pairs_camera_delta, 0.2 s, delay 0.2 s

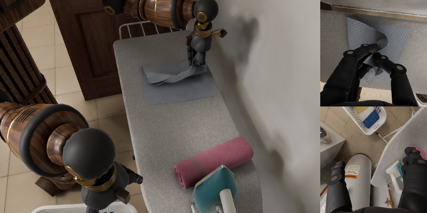R -106 207 598, -1 59 81, 53 -69 50, 126, tips 0 -75 145, 23 74 147, 0 74 147, -23 74 147. L 140 -172 1045, -1 54 84, 25 82 -52, 0, tips 0 8 145, 23 0 145, 0 -8 148, -23 2 145. Camera 1719, 0 -59 -81

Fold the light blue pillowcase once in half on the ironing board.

R: position x=+0 y=+0 z=+0 rotation rx=+0.0 ry=+0.1 rz=-0.1 | L: position x=-51 y=-22 z=-52 rotation rx=-9.8 ry=+4.2 rz=-0.1 thumb thumb_x=+0 thumb_y=-9 thumb_z=-4 index index_x=+0 index_y=+1 index_z=-1 middle middle_x=+0 middle_y=+8 middle_z=-3 ring ring_x=+0 ring_y=+1 ring_z=-1
